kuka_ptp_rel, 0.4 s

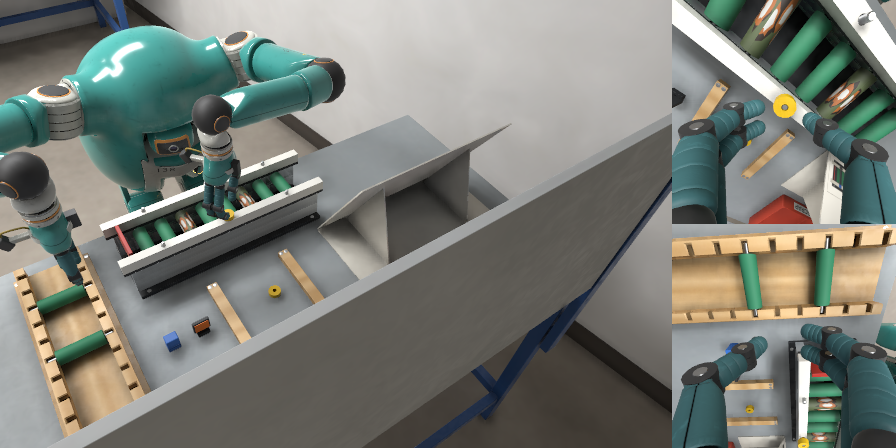R joints 122 90 -73 100 -71 103 41, 482 -332 184, 1 0 -100, -100 0 -1, 32, tips 0 -25 145, 12 24 146, -12 24 146. L joints 127 41 -69 94 -74 100 -149, 454 -11 156, 0 0 -100, -61 79 0, 36, tips 0 27 146, 12 -26 146, -12 -26 147. Torso joints 387. Base. Camera 1207 -290 984, -52 40 -75, 56 82 5

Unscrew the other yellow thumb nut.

R: GRIP(32.4)
L: PTP_REL {A1 -0.64, A2 -0.02, A3 -0.08, A4 0.49, A5 -0.34, A6 -0.31, A7 -1.19}
L: GRIP(36.1)
